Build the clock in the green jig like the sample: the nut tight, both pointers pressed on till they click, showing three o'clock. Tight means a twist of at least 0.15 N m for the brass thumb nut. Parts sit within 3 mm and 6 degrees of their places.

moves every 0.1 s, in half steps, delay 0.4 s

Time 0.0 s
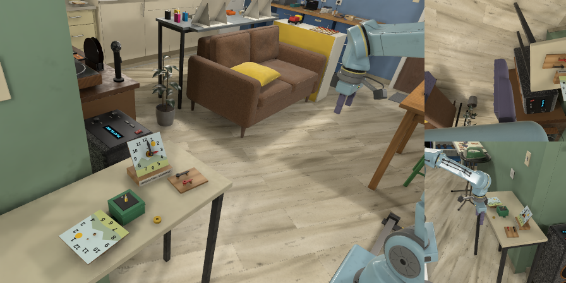C533 R601593442500600500432500427072e623528365

hold
B500503500
B500512500
B500525500
B500537500
B500545500
B500553500
B501559500
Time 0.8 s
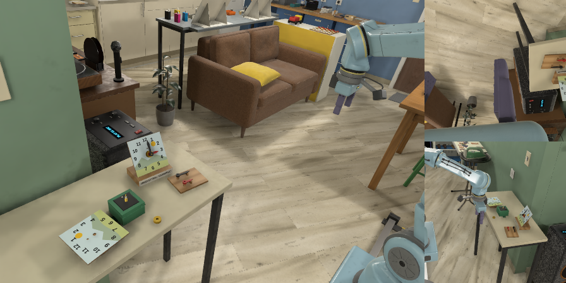C533 R598594439500600500432500427072e620528361

B501562499
B500562499
B500557500
B500553500
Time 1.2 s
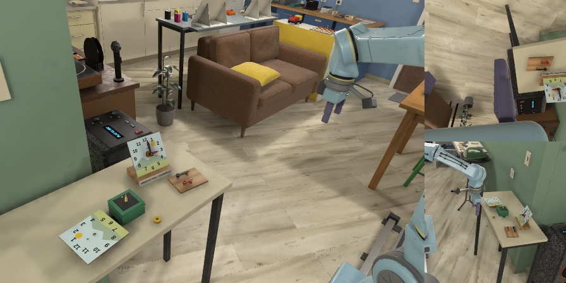C533 R582593422500600500432500427072e605528345

B500546500
B500537500
B500526500
B500514500
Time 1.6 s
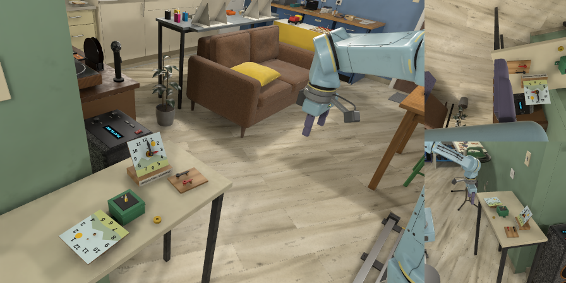C533 R567593405500600500432500427072e591528330

hold
hold
hold
hold
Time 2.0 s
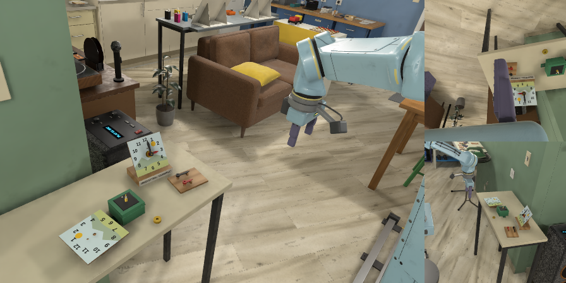C533 R556593394500600500432500427072e579528318

hold
R486498493500498500500
R470494483500496500500
R444490468500494500500
R422486454500490500500
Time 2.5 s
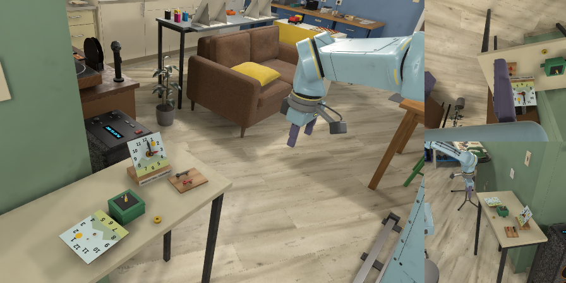C533 R557593394500600500432500427072e579528317

R405482444500488500500
R401480441500488500500
R393480438500486500500
R393478436500486500500
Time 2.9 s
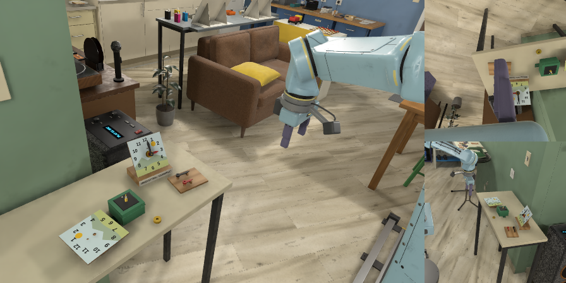C533 R550592391500600500434500425072e578528315

R393478436498486501500
R395480442498488501500
R403480445500488500500
R413482447500490500500
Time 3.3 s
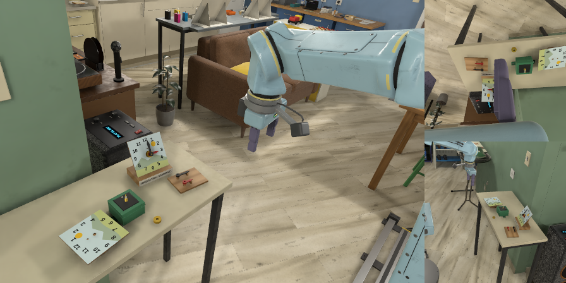C533 R525587376500600500443501418072e575528313

R436486461499492503500
R460492479
R485496491500498500500
hold
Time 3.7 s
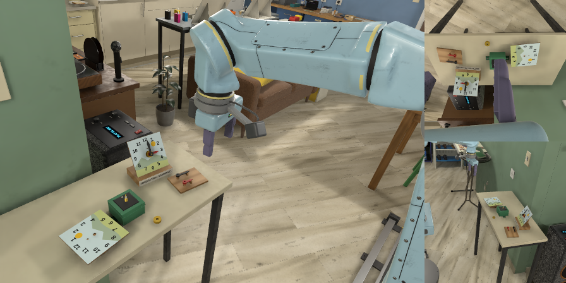C533 R503583363501600500451501413072e568529316

R500500500
hold
hold
hold
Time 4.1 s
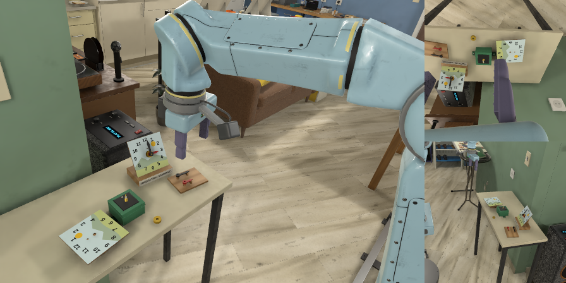C533 R495581359500600500453500412072e566529317

hold
R501500502
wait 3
B500495500
B500483500
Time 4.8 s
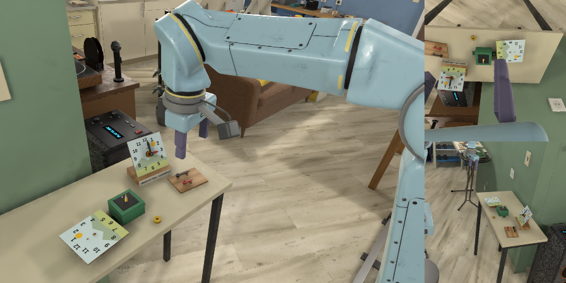C533 R495581359500600500453500412072e566529317

B500468500
B500457500
B500453500
B500458499
B500470499
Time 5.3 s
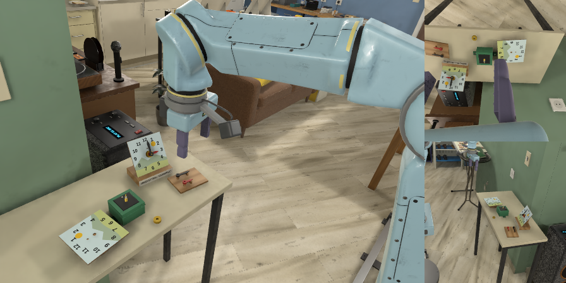C533 R497581361500600500453501412072e568529319

B500487500
hold
hold
R494512501496494502460 B500499500
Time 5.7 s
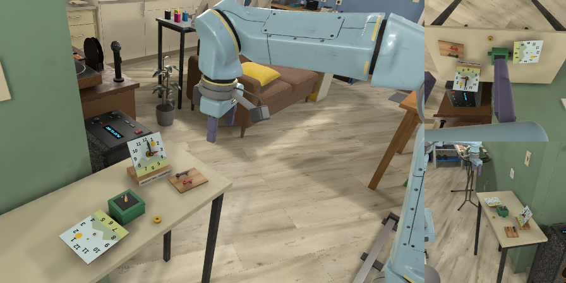C533 R511581375500600500453500412072e580529333

R487526501494488505460
R473546499490480513460
R457564493487472521463
R447580493488464527500
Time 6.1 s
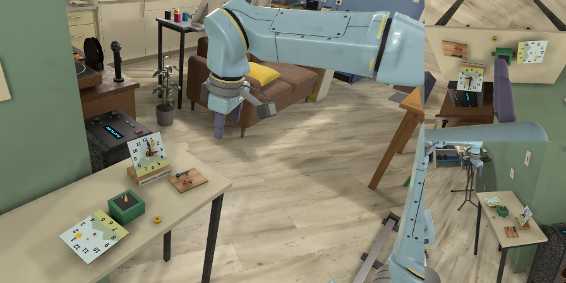C533 R512581377500600500453500412072e583529336

R442586493493460534500
R439588492503460540500
R438588495511462543500
R441584500520466544500
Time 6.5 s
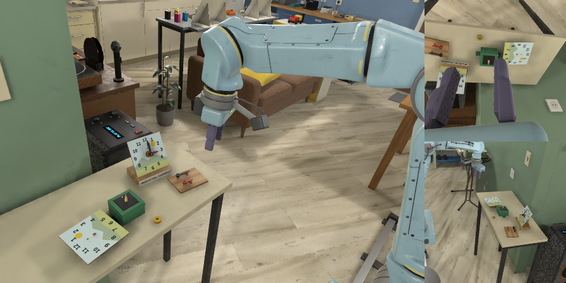C533 R507591377491599492468490406034e581530339

R445580500527470541500
R450576501533472535500
R454570501538476531500
R457568502541480528500
